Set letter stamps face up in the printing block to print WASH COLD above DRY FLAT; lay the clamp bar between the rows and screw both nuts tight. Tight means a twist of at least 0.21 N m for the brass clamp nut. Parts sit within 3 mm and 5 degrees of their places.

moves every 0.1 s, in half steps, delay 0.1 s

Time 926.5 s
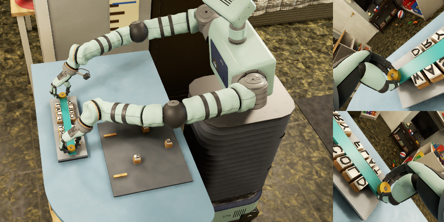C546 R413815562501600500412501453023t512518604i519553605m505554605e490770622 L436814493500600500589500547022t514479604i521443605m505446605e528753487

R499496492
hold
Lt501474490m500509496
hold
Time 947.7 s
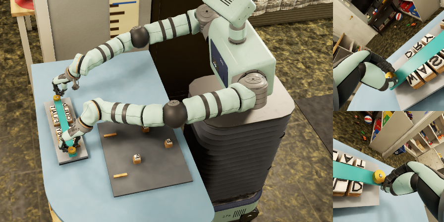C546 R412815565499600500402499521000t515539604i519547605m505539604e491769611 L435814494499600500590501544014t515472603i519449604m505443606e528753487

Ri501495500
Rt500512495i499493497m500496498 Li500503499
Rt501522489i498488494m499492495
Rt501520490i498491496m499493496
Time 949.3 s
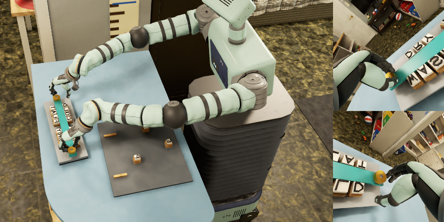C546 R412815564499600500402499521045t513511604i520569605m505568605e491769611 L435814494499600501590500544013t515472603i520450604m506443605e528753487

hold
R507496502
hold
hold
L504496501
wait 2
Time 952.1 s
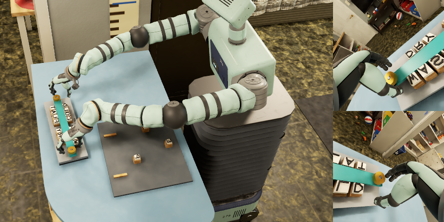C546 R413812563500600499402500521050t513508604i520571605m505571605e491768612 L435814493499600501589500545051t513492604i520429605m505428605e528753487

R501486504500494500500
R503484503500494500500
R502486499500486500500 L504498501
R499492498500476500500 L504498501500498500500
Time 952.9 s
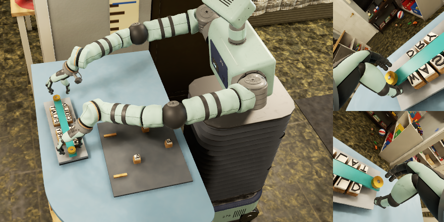C546 R411809562500600499400500495050t513508604i520571605m505571605e490767616 L435814493500600501588500547051t513492604i520429605m505428605e528753487

R498496494500466500500 L504496499498498501500
R498496494498466501500
R499496496498466501500 L504496501500498500500
R498496494500466500500 L506496500
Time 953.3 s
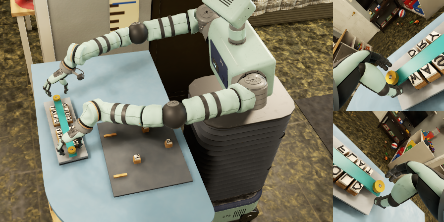C546 R409809560501600499405500469050t513508604i520571605m505571605e490767616 L435814492500600500588500548051t513492604i520429605m505428605e528753487

R498498494500474500500 L506496500500498500500
R503504497501484502500 L506496498500498500500
R506508500501490502500 L504496499500498500500
R504508501500494500500
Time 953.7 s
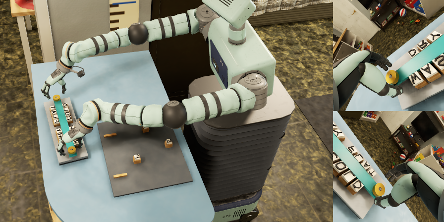C546 R408810559501600499413500451050t513508604i520571605m505571605e490765613 L436814492500600500587500550051t513492604i520429605m505428605e528753487

R505508503
R507506502 L506496500500498500500
R507506502
R507506502500498500500
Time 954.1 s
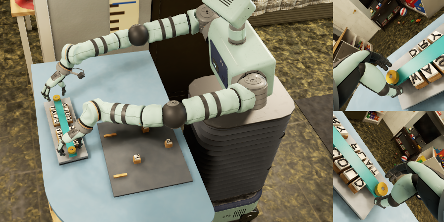C546 R408812559501600499414500448050t513508604i520571605m505571605e491766611 L436814492500600500586500551051t513492604i520429605m505428605e528753487

R507506502
hold
hold
hold
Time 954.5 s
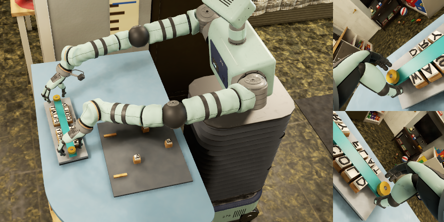C546 R408814558501600499415500447050t513508604i520571605m505571605e491766609 L436814492500600500586500551051t513492604i520429605m505428605e528753487

L504496501
R509496503
R510496505
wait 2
Rt500502500i500499500m500499500 Lt500498500i500501500m500501500
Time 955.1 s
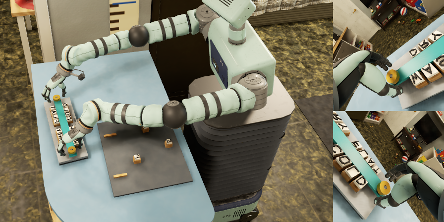C546 R408814559501600499415500447050t513508604i520571605m505571605e491766611 L436814492500600500586500551051t513492604i520429605m505428605e528753487

Rt500505500i500495500m500495500 Lt500495500i500505500m500505500
Lt500495500
Rt500505500i500495500m500495500 Lt500495500i500505500m500505500
Rt500504500i500495500m500495500 Lt500496500i500505500m500505500
Rt500504500i500495500m500495500 Lt500496500i500505500m500505500
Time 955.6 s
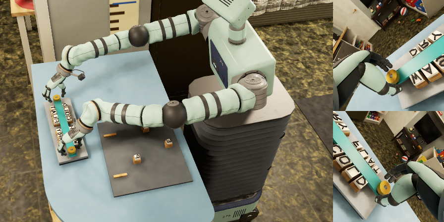C546 R408814559501600499415500447041t513512605i520566605m505566605e491766611 L436814492500600500586500551042t513488604i520434605m505433605e528753487

Rt500504500i500495500m500495500 Lt500496500i500505500m500505500
Rt500504500i500495500m500495500 Lt500496500i500505500m500505500
Rt500504500i500495500m500495500 Lt500496500i500505500m500505500
Rt500504500i500495500m500495500 Lt500496500i500505500m500505500
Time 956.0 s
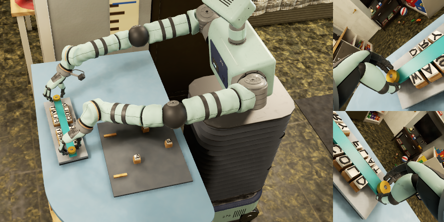C546 R408814559501600499415500447031t513517605i520560605m505561605e491766611 L436814492500600500586500551032t513484604i520440605m505439605e528753487

Rt500504500i500495500m500495500 Lt500496500i500505500m500505500
Rt500499500i500494500m500498500 Lt500496500i500501500m500501500
Rt500506499i499497499m500498499 Lt500495499i500504499m500503499
Rt501516496i499493498m500494497 Lt501485496i499508498m500507497
R509496503t502525492i498490496m499490496 Lt502477492i498513496m499512495
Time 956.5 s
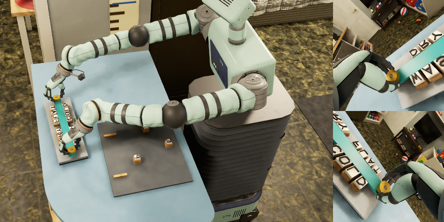C546 R408814559501600499415500448026t513518605i520556606m505557605e491766611 L436814492500600500586500551026t513481605i520443606m505442606e528753487

Rt502521494m499491497 Lt502477492
Rt502521494i498489497m500490497 Lt502477492i498514496m499513495
hold
Rm500490496
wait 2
R510494505500502500500
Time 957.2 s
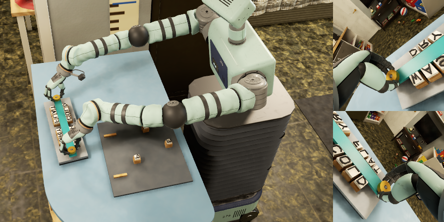C546 R408815559501600499415500447023t513520604i520556606m505556605e491767611 L436814492500600500586500551022t513479604i520444606m504444605e528753487

R513494507
R513494508500502500500t502522493i498487496m500488496 L503496503500502500500
R516496510500504500500t502522492i498485495m500486495 L504496505
R518496511 L506496505501504502500
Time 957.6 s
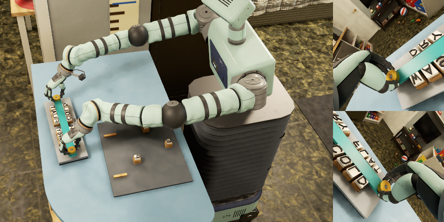C546 R409814559501600499414500449023t513522604i520557606m505558605e490768614 L436814492500600500586500550022t513480604i520445605m504444605e528753487

R516496512500502500500t502521493m499485494 L506496506
R516496512500504500500 L506496506500502500500
R516496512 L504496507500504500500
R514496512500502500500
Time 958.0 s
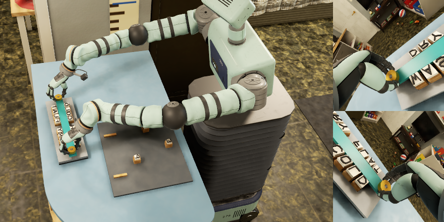C546 R411814560500600499413500451022t513523604i520557606m505558606e490771619 L436814492500600501587500549022t513479604i520445605m504444605e528752487

R514496512502504499500 L504496507500502500500
R515496514 L502496508500504500500
R513496515499502498500 L502496508
R512496513499504498500 L502496508500502500500
